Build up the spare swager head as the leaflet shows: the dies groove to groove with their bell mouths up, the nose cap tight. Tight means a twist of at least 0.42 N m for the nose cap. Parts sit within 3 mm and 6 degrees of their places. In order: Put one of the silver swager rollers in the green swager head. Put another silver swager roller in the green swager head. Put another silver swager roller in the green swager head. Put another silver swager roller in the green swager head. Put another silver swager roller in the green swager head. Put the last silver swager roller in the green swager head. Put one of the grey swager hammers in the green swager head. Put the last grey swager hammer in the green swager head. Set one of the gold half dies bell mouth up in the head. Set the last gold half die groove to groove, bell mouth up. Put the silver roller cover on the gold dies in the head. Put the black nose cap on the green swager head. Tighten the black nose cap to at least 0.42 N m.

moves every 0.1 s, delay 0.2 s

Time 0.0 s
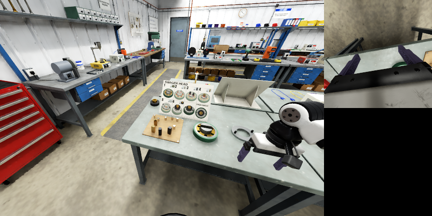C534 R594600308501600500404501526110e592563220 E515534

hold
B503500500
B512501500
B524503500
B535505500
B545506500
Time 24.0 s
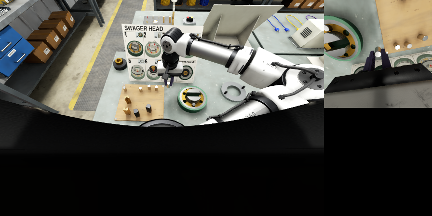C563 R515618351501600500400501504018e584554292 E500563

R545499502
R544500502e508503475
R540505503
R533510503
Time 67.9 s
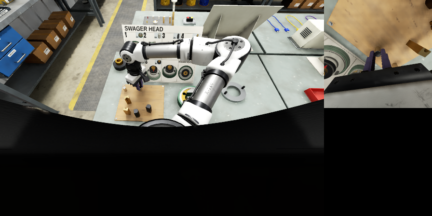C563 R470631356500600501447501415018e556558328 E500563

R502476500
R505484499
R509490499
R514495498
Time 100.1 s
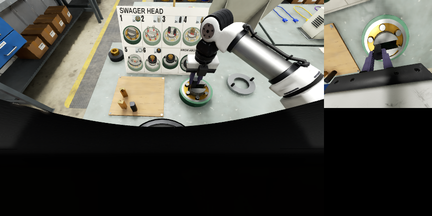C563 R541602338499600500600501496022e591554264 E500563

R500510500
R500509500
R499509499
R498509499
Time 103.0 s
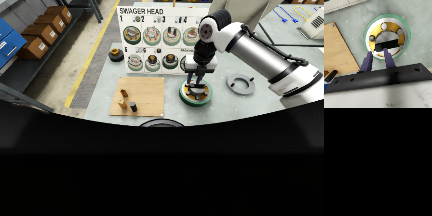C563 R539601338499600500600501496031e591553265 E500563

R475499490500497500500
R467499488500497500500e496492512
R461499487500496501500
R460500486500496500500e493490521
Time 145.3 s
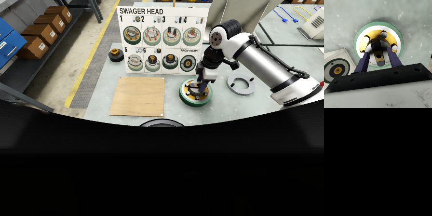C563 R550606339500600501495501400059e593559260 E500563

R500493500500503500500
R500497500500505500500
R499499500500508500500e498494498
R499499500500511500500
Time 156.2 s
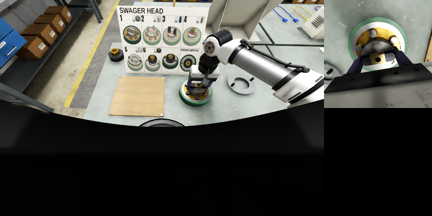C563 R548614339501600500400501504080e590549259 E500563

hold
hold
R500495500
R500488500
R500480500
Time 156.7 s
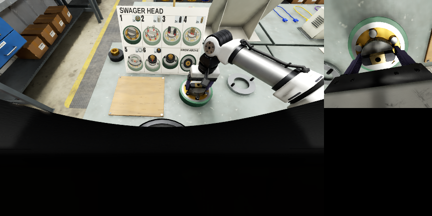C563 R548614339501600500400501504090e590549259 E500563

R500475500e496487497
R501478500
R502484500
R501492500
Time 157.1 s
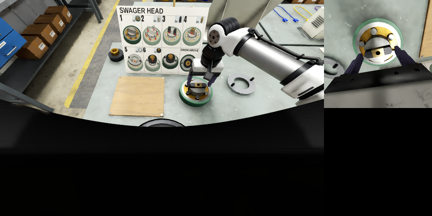C563 R548605339501600500400501504090e589545258 E500563

hold
hold
hold
R505498501500499500496
R510496502500498500500
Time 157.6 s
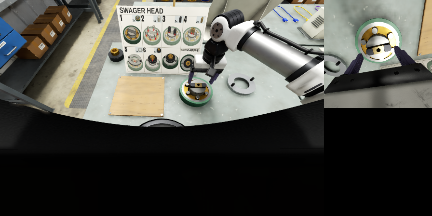C563 R549602339501600500400501504090e589543258 E500563

R515497503500497500500
R521500504500496500500
R528501506500494500496e502505495
R533500507501493500500
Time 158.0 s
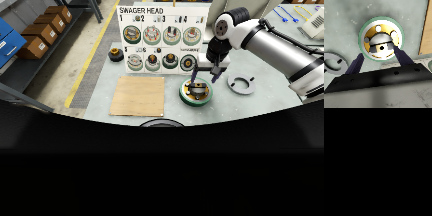C563 R553600340501600500400501502086e589544257 E500563

R536500507500493500496
R538502507500493500500e502508499
R539503508500493499496
R538503507500493499500
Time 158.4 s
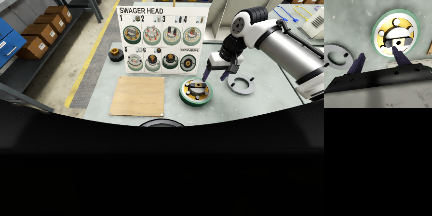C563 R566601343500600500400500492078e590548255 E500563

R538502507500492499496e502506502
R537502507500492500500
R534501507501494500496
R531501507501495499500
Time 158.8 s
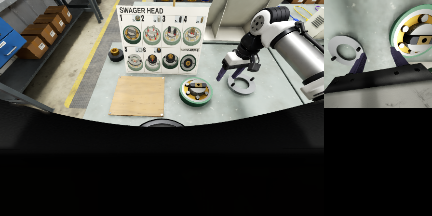C563 R583602346501600500402501481070e591551256 E500563

R525501505500495499496e500501505
R518503503500496499500
R512506502500498500496
R508510501500499500500
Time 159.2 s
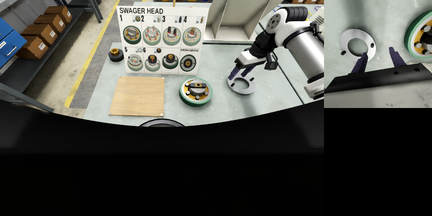C563 R596602349501600501404501472062e592554258 E500563

R505513501500499499496
R503515500
R501514500500500500496
R500510500
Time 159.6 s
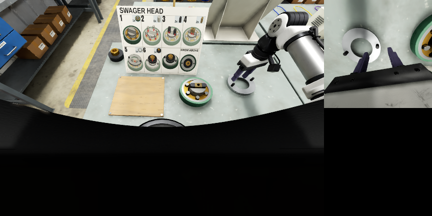C563 R600606349501600500405501469054e592556259 E500563

R500505500500500500496
hold
R500500500500500500496
hold
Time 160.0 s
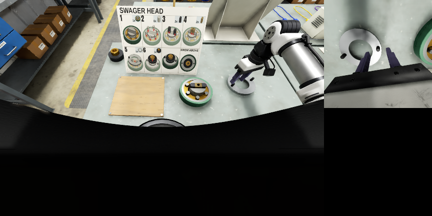C563 R601611349501600500405501469046e593558259 E500563

R500500500500500500496
hold
R500500500500500500496
hold
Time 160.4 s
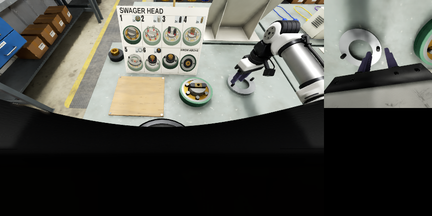C563 R601611349501600500405501469038e593558259 E500563

R499500500500500500496
hold
R500500500500500500497
R501503500e500498500
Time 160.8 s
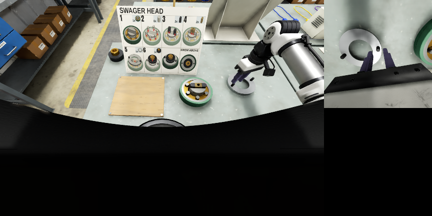C563 R600611349501600500405501469030e593559259 E500563

R501508501
R500513501
R499518501
R499517500
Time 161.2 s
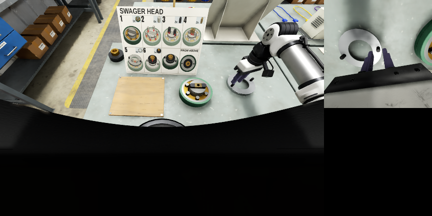C563 R601613349501600500405501469027e593559259 E500563

R499512499
R500507499
hold
hold
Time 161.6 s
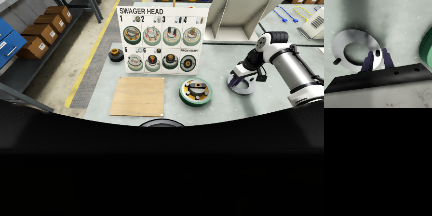C563 R600619349501600500405501469027e593563259 E500563

hold
R500500500500500500473
hold
hold
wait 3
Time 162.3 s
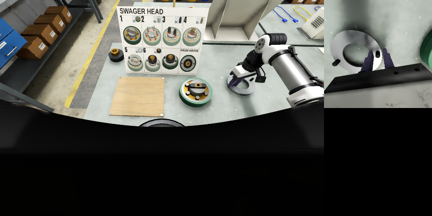C563 R600620349501600500405501469024e593563259 E500563

hold
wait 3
R500495500
R500491500
R500487500e499491500
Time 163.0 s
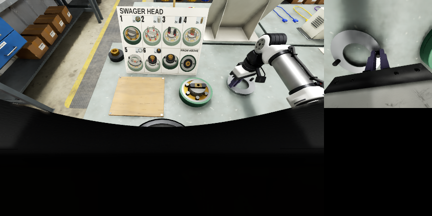C563 R600620349501600500405501469012e593563259 E500563

R500487500
R500488500
R500490500
hold
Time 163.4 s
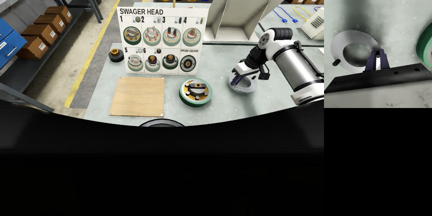C563 R600616349501600500405501469012e593561259 E500563

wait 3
R500499500
hold
hold
R500495500
R500489500
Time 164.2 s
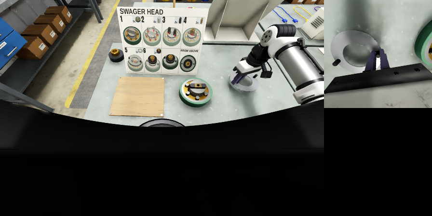C563 R600614349501600500405501469012e593560259 E500563

R500482500
R500476500e497486500
R500475500
R499477500
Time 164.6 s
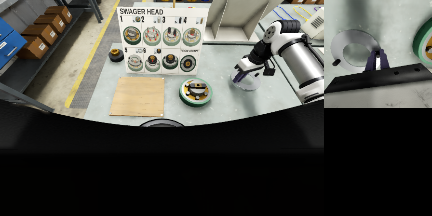C563 R600609349500600500405501469012e592558259 E500563

R497482500500501499500
R495487499
R492492498500501500500
R488496498501502500500e498495497
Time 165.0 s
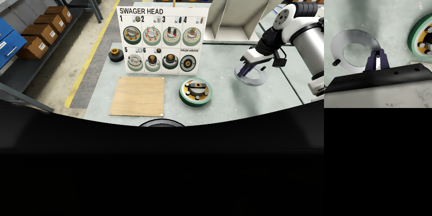C563 R600600349501600500405501470012e591553260 E500563

R482498498501503500500
R476499496500504500500
R471499496500504500500
R467499495500505500500e499493496
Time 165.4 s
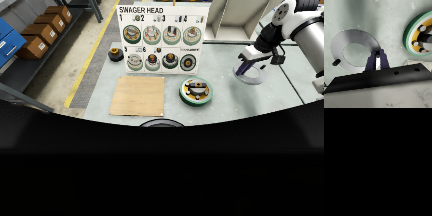C563 R594597348501600501404501473012e591550258 E500563

R466498495500505500500
R466498495500505500500
R465499495500505500500e497493500
R464499495500505500500
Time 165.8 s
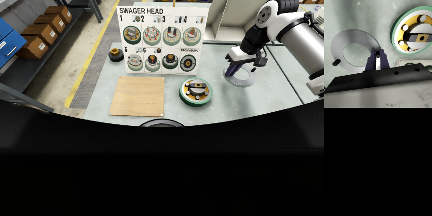C563 R581597346501600501402501480012e590549256 E500563

R464499495500505500500
R465499496500505500500e498491505
R466499496500505500500
R466499495500505500500
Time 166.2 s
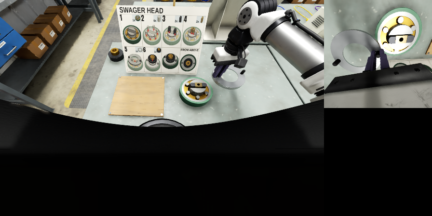C563 R565596344501600501401501488012e589546257 E500563

R465499495500505500500e496491508
R465499495500505500500e498498512
R467499496500504500500e501507515
R470499496500504500500
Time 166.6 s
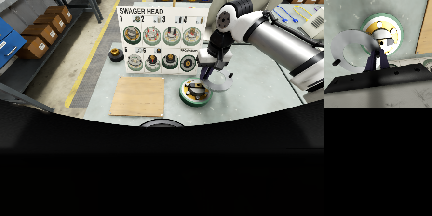C563 R550597342501600500400501496012e588542260 E500563

R475499496500504500500
R479500497500503500500
R486503498
R491506499500501500500
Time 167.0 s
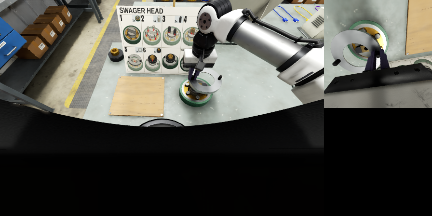C563 R537596340501600500400501502012e588543265 E500563

R496509500
R499511500
R500509500
R500507500500500499500
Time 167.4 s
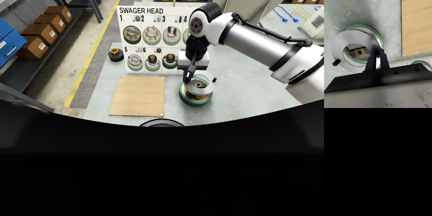C563 R532599340501600500400501504012e588543268 E500563

hold
hold
hold
hold
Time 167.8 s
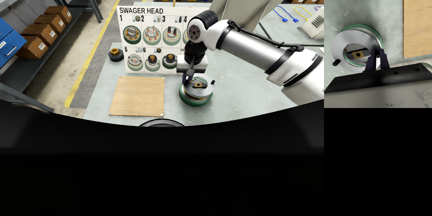C563 R532602340501600500400501504012e588544268 E500563

hold
R501501500
R502502500
R501503500
R500503500
hold
